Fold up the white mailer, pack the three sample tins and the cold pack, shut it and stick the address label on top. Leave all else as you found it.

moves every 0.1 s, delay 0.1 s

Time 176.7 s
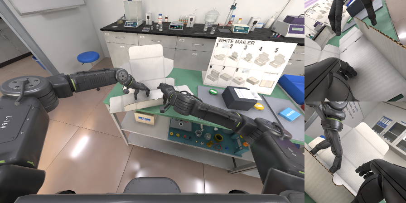C548 R512601348485588545470452583081t513490603i518589604m504590605r489590602l476587586e596587284 L482616359500600501408501462063t512498605i517424606m503421605r490420602l477421590e411555300 E500548

hold
hold
R506497496498499500500
R514493491497498499500
R526489486494497498500
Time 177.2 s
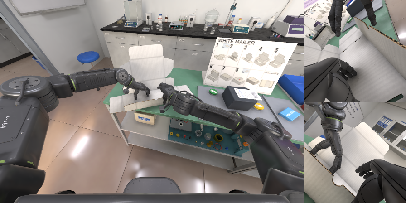C548 R513601347484588544470453583081t513490603i518589604m504590605r489590602l476587586e598586284 L482616359500600501408501462063t512498605i517424606m503421605r490420602l477421590e411555300 E500548

R535487483492496497500
R542486481490496497500
R544487481489495496500
R547490483488495496500
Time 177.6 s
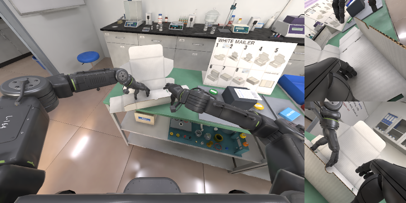C548 R522597342485592537466460585081t513490603i518589604m504590605r489590602l476587586e606580279 L482616359501600501408501462063t512498605i517424606m503421605r490420602l477421590e411555300 E500548

R548494486488495495500
R550498489488495495500
R549502491488495495500
R544508494488495494500
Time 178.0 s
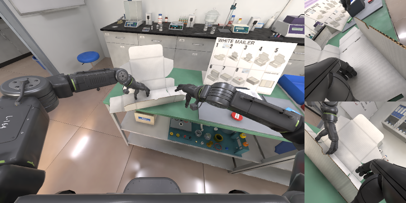C548 R540595336489597523458475587081t513490603i518589604m504590605r489590602l476587586e619568265 L482616359501600501408501462063t512498605i517424606m503421605r490420602l477421590e410555300 E500548

R535515497488496494500
R522528502490497495500
R510538506493499496500e498506503
R503539509
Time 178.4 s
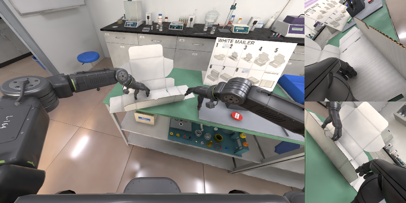C548 R552601335494599510453488587081t513490603i518589604m504590605r489590602l476587586e621566261 L482616359501600501408501462063t512498605i517424606m503421605r490420602l477421590e410555300 E500548

R500533508498500498500
R499520505
hold
R500503501 L498512498
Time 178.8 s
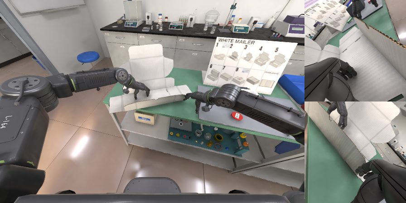C548 R552611337496600507452491588081t513490603i518589604m504590605r489590602l476587586e620568262 L482615359501600501408501462063t512498605i517424606m503421605r490420602l477421590e410554300 E500548

hold
hold
hold
R498503503500501500500
R496505507
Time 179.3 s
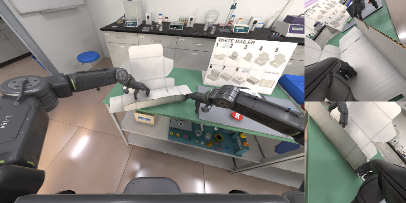C548 R552612337496600507453491588081t513490603i518589604m504590605r489590602l476587586e620569262 L482615359501600501408501462063t512498605i517424606m503421605r490420602l477421590e410554300 E500548

R494506513
R493505518
R492503520500501500500
R491502521
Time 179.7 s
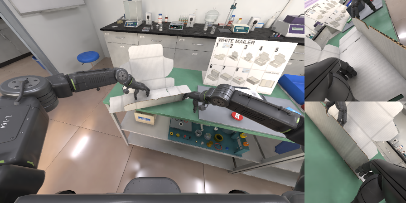C548 R551613341496600507453492588081t513490603i518589604m504590605r489590602l476587586e618570265 L482615359501600501408501462063t512498605i517424606m503421605r490420602l477421590e410554300 E500548

R488500520500502500500
R484499518500504500500
R481498514500505499500
R478497511501506499500
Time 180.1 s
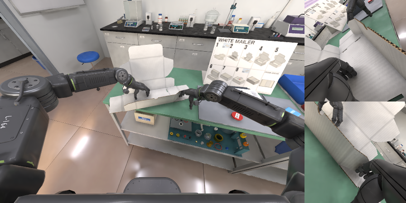C548 R546613348496600507457492590081t513490603i517588604m503589605r489590602l476587586e613573273 L482615359501600501408501462063t512498605i517424606m503421605r490420602l477421590e410554300 E500548

R477496507501506500500
R476496504501506500500
R476495500500506500500
R476495497500506500500i501502499
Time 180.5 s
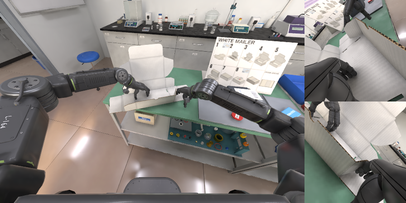C548 R539612350497600508463491593081t513490603i517588604m503590605r489590602l476587586e608576278 L482615359501600501408501462063t512498605i517424606m503421605r490420602l477421590e410554300 E500548

R477494494500506500500
R478494491500506500500
R479495489500506500500i501502500
R480496488500506500500e490501510
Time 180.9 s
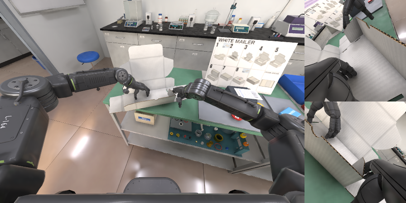C548 R532610347497600508470491595081t513490603i517590604m503590605r489590602l476587586e604577282 L482615359501600501408501462063t512498605i517424606m503421605r490420602l477421590e410554300 E500548

R484497489500506500500i501500500
R488498491500505499500i501499500e494496507
R493499494i501499500
Ri501498500
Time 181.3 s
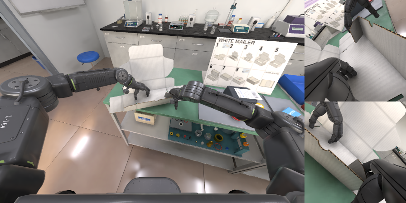C548 R528610344498600508476491597081t513490603i518590604m503590605r489590602l476587586e602577285 L482616359501600501408501462063t512498605i517424606m503421605r490420602l477421590e410555300 E500548

R498500499i500497501
R499500500500500500500i500496501
Ri500495502
Ri500495502
